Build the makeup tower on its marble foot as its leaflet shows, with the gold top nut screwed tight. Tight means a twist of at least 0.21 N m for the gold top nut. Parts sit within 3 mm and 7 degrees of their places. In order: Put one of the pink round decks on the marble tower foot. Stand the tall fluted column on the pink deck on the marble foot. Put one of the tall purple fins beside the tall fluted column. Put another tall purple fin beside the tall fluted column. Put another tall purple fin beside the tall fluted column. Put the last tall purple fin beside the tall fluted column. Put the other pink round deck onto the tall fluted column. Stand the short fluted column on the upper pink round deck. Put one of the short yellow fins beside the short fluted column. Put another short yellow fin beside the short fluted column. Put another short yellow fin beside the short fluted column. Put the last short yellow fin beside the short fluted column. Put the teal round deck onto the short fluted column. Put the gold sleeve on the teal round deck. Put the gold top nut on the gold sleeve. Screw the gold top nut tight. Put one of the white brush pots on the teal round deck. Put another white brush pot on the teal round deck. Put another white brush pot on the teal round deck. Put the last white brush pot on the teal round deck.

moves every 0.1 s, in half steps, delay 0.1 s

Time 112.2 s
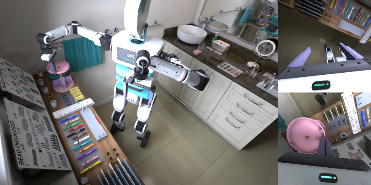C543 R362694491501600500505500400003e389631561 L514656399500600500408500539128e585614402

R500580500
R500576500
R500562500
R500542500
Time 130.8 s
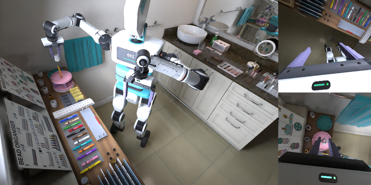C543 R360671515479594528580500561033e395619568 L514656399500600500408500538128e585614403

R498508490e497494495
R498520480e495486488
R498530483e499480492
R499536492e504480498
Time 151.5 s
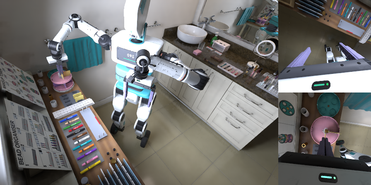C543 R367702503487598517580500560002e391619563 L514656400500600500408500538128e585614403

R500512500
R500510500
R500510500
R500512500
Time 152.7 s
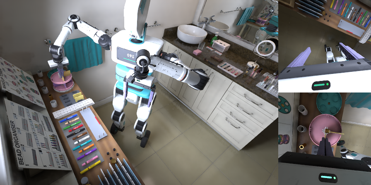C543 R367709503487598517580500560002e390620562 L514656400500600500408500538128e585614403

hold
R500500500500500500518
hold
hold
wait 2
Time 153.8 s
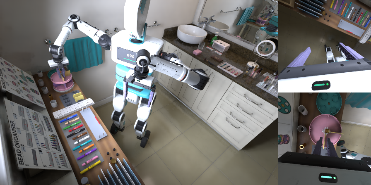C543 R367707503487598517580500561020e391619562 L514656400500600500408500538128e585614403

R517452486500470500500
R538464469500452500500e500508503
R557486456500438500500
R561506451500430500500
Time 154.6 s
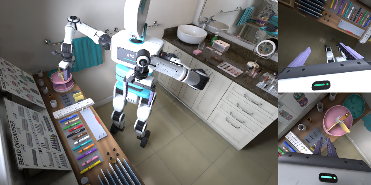C543 R384702489479598503514499599020e388622560 L514656400500600500408500538128e585613403

R551544459498428499500
R550554461498430499500
R546560466500438500500
R531558479500456500500
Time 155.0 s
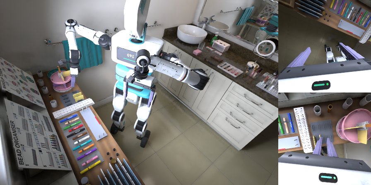C543 R396712480481598492459500591020e385628554 L514656400500600500408500538128e585613403

R515548491498476499500
R505532497498490499500
R498520499
R500512500
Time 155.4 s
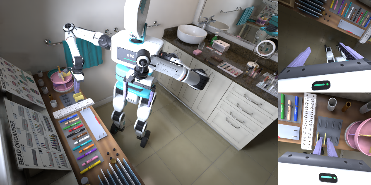C543 R400723477484598487439500579020e383633551 L514656400500600500408500538128e585613403

R500504500
hold
hold
R497512503
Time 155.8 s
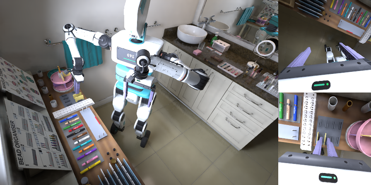C543 R400724477484598487439500580020e382633550 L514656400500600500408500538128e585613403

R496524505
R499530502
R500530500
R500522500
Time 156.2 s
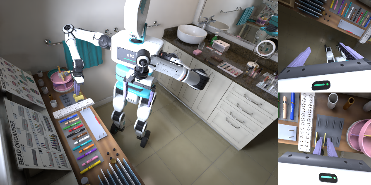C543 R399730477484598487439500580020e382634550 L514656400500600500408500538128e585613403

R500514500
R500506500
hold
hold
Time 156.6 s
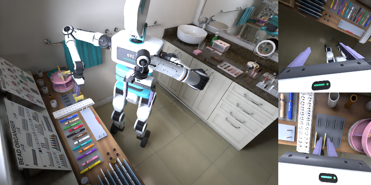C543 R399732477484598487440500580020e382636549 L514656400500600500408500538128e585613403

R500500500500500500480
hold
hold
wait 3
R500490500
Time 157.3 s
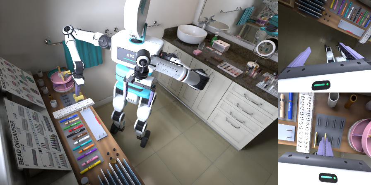C543 R399732477484598487440500580002e382636549 L514656400500600500408500538128e585613403

R500476500
R498458512500494500500
R493442531500482500500
R485432553500468500500e551406573
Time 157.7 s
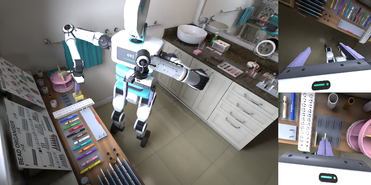C543 R399727478484598487438500578002e383632551 L514656399500600500408500538128e585613403

R473430571501456498500e582390596
R467434579501450498500e603390592
R464440572500450500500e603410569
R460446561500450500500e591444556
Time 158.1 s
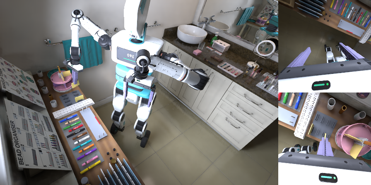C543 R394712493489598483417500556002e399609570 L514656400500600500408500538128e585613403

R455448558500448500500e577494558
R453448560500444500500e561538561
R452446562503440500500e539564553
R441442563503434500500e516562534
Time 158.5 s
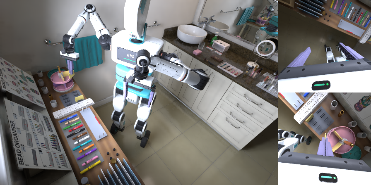C543 R384700506496598479402500520002e418606583 L514656400500600500408500538128e585614403

R428436565503430500500e494540511
R417442556503432500500
R410454540503440500500
R420486512502452501500e436506461
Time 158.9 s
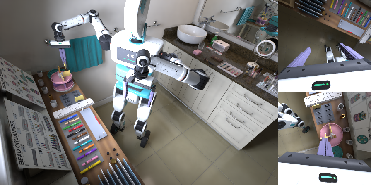C543 R369686520507598479405500470002e417616587 L515656400500600500408500538128e585614403

R439524486503462503500e439506458
R462548480503472503500e453512466
R483556483502482501500e472512480
R494544492500490503500e486512491
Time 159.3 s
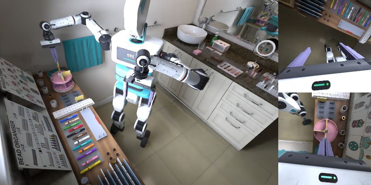C543 R356689519513598483418501443002e405618579 L514656399500600500408500538128e585613403

R498528499e496508499
R501514498e498500499
R501508498
R500504500
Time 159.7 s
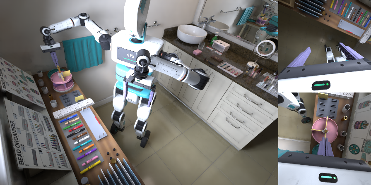C543 R355696518512598483420500439002e403620578 L514656400500600500408500538128e585613403

hold
hold
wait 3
R497504503
R498506506
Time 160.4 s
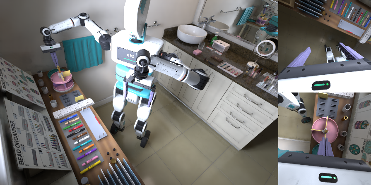C543 R355696518512598483420500439002e403620578 L514656400500600500408500538128e585613403

R497508503
R500510500
R500512500
R500512500
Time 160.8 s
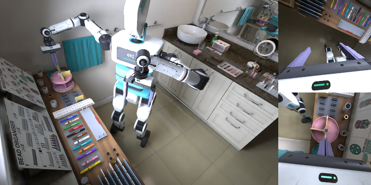C543 R355698519512598483420500439002e403620578 L514656400500600500408500538128e585613403

R501510498
R501510498
R500512500
R500512500
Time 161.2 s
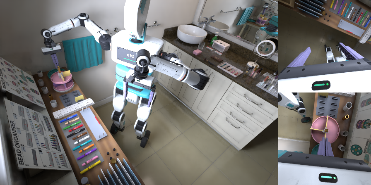C543 R355700519512598483420500439002e403620578 L514656400500600500408500538128e585613403

R500510500
R501510498
R501512498
R502512501
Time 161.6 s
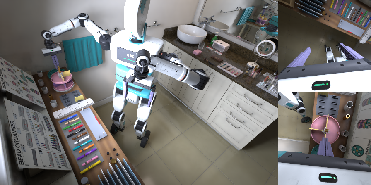C543 R355703519512598483420500439002e402620577 L514656400500600500408500538128e585613403

R500510500
R500510500
R500512500
R500512500
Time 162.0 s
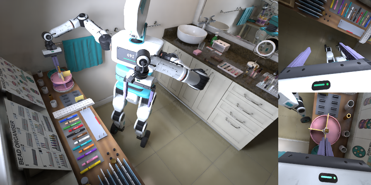C543 R355705519512598483420500439002e402621577 L514656400500600500408500538128e585613403

R499510502
R500510500
R500510500
R500512500
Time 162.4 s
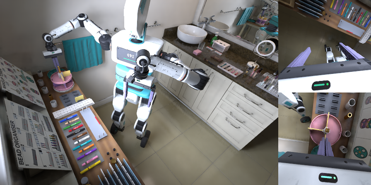C543 R355708519512598483420500439002e402621577 L514656400500600500408500538128e585613403

R500510500
hold
hold
R500500500500498500518
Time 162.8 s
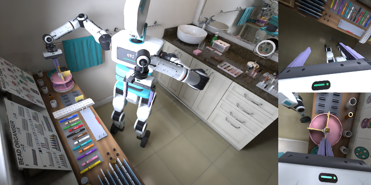C543 R355710519512598483420500439002e401621576 L514656400500600500408500538128e585613403

hold
hold
hold
hold
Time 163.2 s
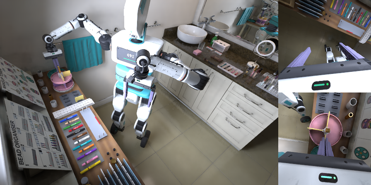C543 R355710519513598483421500439002e401621576 L514656400500600500408500538128e585613403

hold
R500498500
R500486500
R500468500
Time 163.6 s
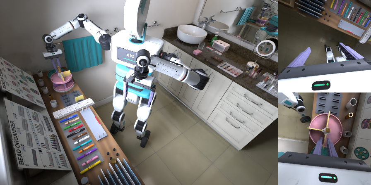C543 R355710519513598483421500439020e401621576 L514656400500600500408500538128e585613403

R500446503501494498500
R500426503500486500500e506498505
R504408501500476500500e505498504
R514398496500468500500e498498499
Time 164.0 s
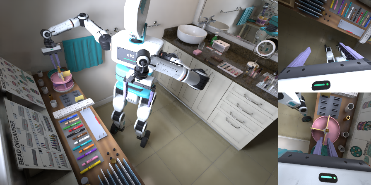C543 R355698519513598484424500435020e403620577 L514656400500600500408500538128e585614403

R532414480501464498500e494494492
R550438461501462498500e489498488
R568468439501454498500e481508485
R582492422498448499500
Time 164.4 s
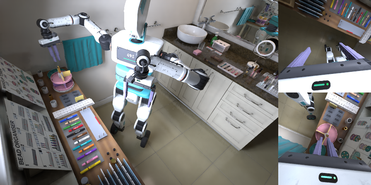C543 R362679515517598489444500417020e402619576 L515656400500600500408500538128e585614403

R587514416500444497500
R586528418501442498500
R584540419498440499500
R580548421498440499500
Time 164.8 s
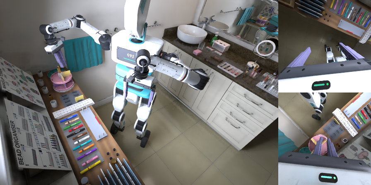C543 R380681497520598497483501401020e394623568 L514656400500600500408500538128e585613403

R575556424498444499500
R571566426498446499500
R565580434498448499500
R556590445498454499500
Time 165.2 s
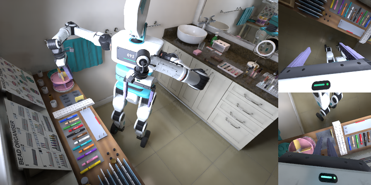C543 R397694480519598506528500404020e383632551 L514656400500600500408500538128e585613403

R540596461500462500500
R524596473500468500500
R513578487498478499500
R503556497497490500500
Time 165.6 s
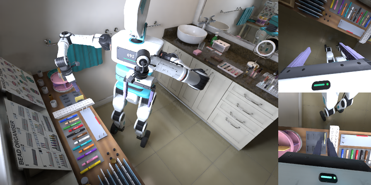C543 R406715471517598513556501417020e379644535 L514656400500600500408500538128e585613403

R500534500
R500520500
R498510499
R500506500500500500500
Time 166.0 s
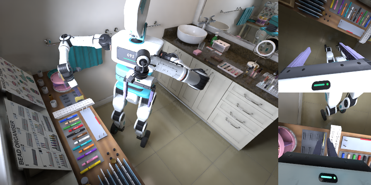C543 R407724470517598513560500420020e379647534 L514656400500600500408500538128e585613403

hold
hold
hold
R497510503500498500500
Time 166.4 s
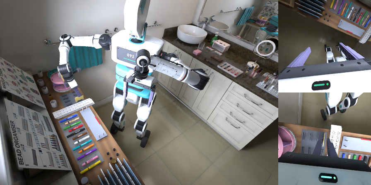C543 R407724470517598513560500420020e379647534 L514656400500600500408500538128e585613403

R498522506
R499530504500498500500
R499530502
R500522500
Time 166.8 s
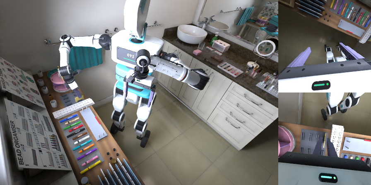C543 R407730471517598513561500421020e379648534 L514656400500600500408500538128e585613403

R498514499
R500506500
hold
hold
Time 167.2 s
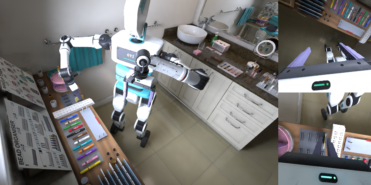C543 R407732471516598513561500421020e379649534 L514656400500600500408500538128e585613403

hold
R500500500500500500480
hold
hold
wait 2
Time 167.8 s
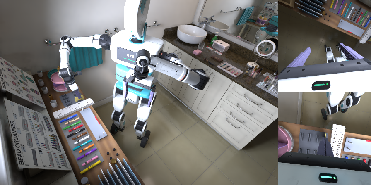C543 R407732471517598513561500421002e379649534 L514656400500600500408500538128e585613403

hold
R500492500
R500478500
R488456505
R470434514
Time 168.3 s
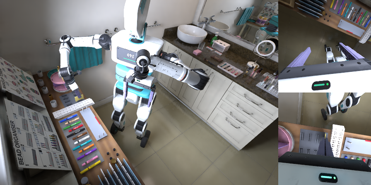C543 R407730471516598513561500421002e379648534 L514656400500600500408500538128e585613403

R450422526
R428420534
R416424540
R410428543
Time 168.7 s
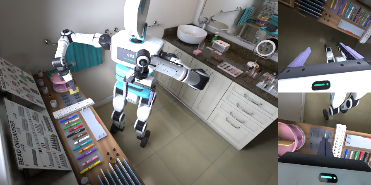C543 R396714476516598512561500421002e380639542 L514656400500600500408500538128e585613403

R408430546
R407434548
R406440552
R408444559502502501500e508492522
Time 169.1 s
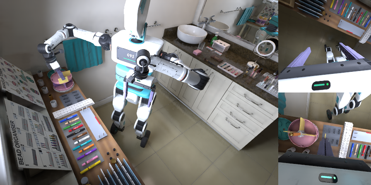C543 R373696488517598512561499421002e383631552 L514656400500600500408500538128e585613403

R414458564
R424482567
R446508556
R474530535
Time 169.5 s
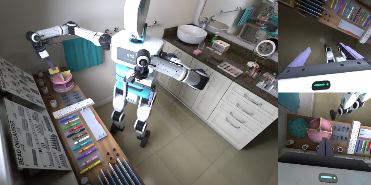C543 R356689500517598512560499420002e385630555 L514656400500600500408500538128e585614403

R490536515
R499528504
R501516498
R501508498
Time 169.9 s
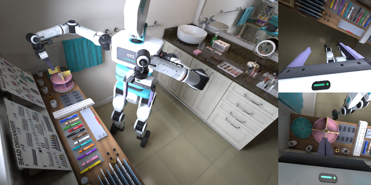C543 R353695505517598513561500420002e386628557 L514656400500600500408500538128e585614403

R500504500
hold
hold
hold
hold
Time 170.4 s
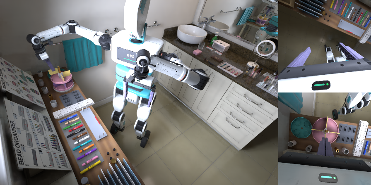C543 R353696505517598513560500420002e386628557 L514656400500600500408500538128e585614403

hold
R498502499
R500504497500498500500
R500506497500496500500
R498508499
R500510500
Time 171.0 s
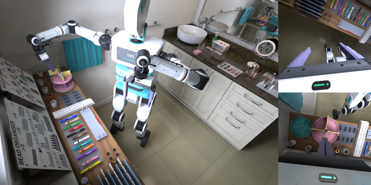C543 R353697504516598513562500421002e386629557 L514656400500600500408500538128e585614403

R502512501
R502512501
R500512500
R500510500
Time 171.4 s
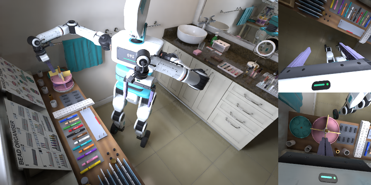C543 R353700505516598513562500421002e386629557 L514656400500600500408500538128e585614403

R500510500
R500510500
R500512500
R502512501
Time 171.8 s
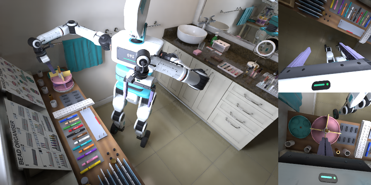C543 R353702505516598513562500421002e386629557 L514656400500600500408500538128e585614403

R502512501
R500510500
R500510500
R500512500
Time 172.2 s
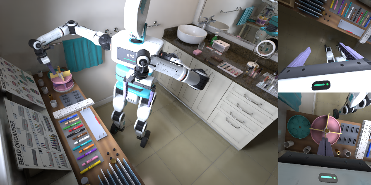C543 R353705505516598513562500421002e385629556 L514656400500600500408500538128e585614403

R500512500
R500510500
R500510500
R500510500
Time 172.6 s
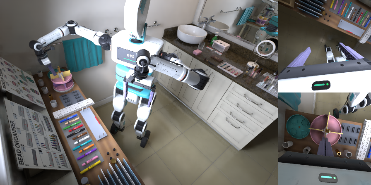C543 R353707505516598513562500421002e385629556 L514656400500600500408500538128e585614403

R500512500
R500512500
R500508500
hold
